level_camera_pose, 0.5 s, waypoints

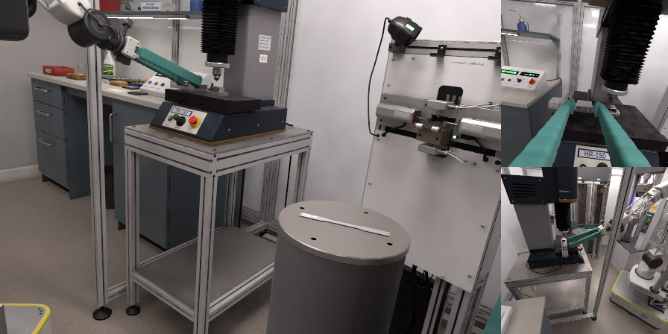R -231 110 1450, 58 35 74, 79 0 -62, 68. Camera 1151, 2 29 96, 100 -8 0
R442527613558535574579500438068

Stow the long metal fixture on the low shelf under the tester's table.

R449529621558534574579500438068
